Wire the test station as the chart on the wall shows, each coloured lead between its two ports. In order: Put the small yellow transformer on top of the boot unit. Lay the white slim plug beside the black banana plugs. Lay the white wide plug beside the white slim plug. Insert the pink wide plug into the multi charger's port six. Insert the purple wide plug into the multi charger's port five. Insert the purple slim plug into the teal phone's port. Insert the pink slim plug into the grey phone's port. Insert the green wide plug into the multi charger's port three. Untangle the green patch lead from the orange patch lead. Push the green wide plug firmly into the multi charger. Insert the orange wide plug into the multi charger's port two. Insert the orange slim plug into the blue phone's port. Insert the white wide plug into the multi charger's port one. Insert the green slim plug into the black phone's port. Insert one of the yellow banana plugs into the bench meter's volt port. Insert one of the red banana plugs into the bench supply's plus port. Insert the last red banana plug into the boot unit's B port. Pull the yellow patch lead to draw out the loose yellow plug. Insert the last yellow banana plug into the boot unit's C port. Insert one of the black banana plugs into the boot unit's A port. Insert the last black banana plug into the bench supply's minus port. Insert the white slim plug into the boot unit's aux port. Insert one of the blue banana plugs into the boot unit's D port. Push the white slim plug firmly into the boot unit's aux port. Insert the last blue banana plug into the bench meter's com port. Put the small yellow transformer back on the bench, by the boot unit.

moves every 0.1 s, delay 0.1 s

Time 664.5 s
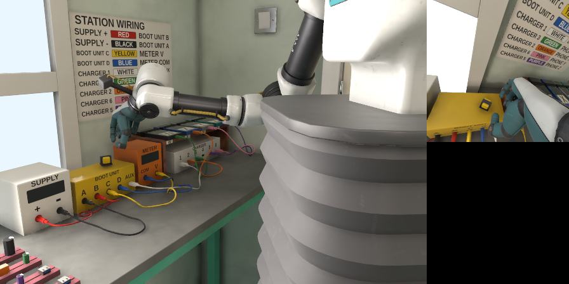C513 R433557478471596495451490586023t516521607i516573608m506544574r490540566l478539559e540527453

hold
hold
hold
hold
hold
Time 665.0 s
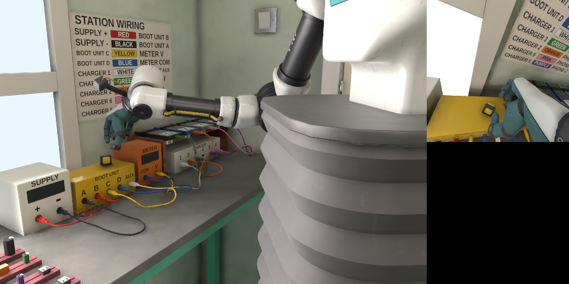C513 R430557478471595494449490585023t516521607i516573608m506544574r490540566l478539559e537527452

R500500499
hold
hold
hold
R497503499
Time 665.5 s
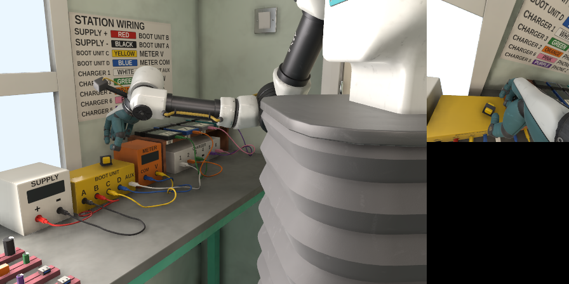C513 R430558478471595494449490585023t516521607i516573608m506544574r490540566l478539559e537527451

R494508499
R492511498
R493511497
R495513498
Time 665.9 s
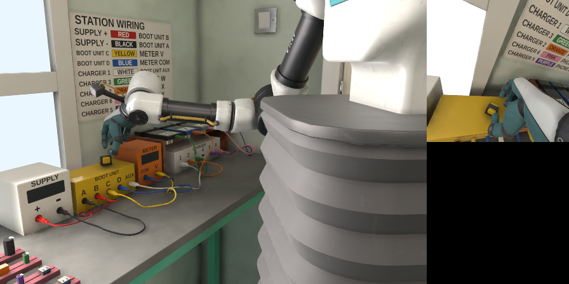C513 R428561478471596494449490585023t516521607i516573608m506544574r490540566l478539559e535528449

R498515499
R500514499
R501510499
R501506499
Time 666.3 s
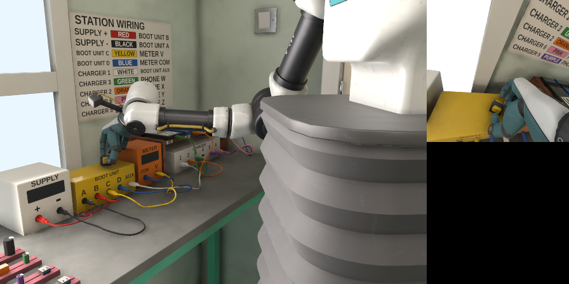C513 R427567478471596494449490585023t516521607i516573608m506544574r490540566l478539559e534530446

R501504499
hold
hold
Rt501505500i501495500
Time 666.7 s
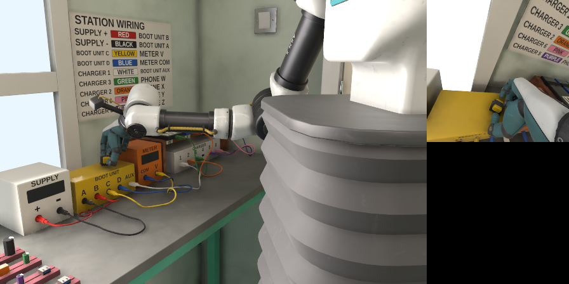C513 R427568478471595495449489585023t516521607i516573608m506544573r490540566l478539559e534530445

hold
Ri501495500
Rt500502500i500495500
Ri500495500
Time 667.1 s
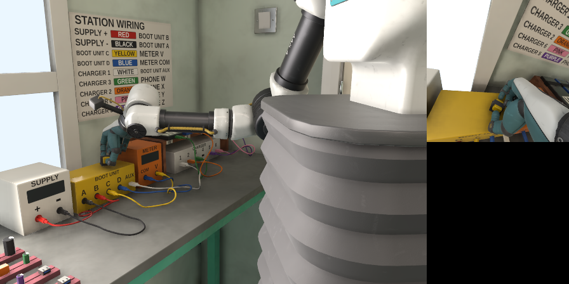C513 R427568478471595495449489585016t517525607i517568608m506544572r490540566l478539559e534530445

Rt500502500i500495500
Rt501503500i501495500
Rt501504500i501495500
Rt500499500i501495500
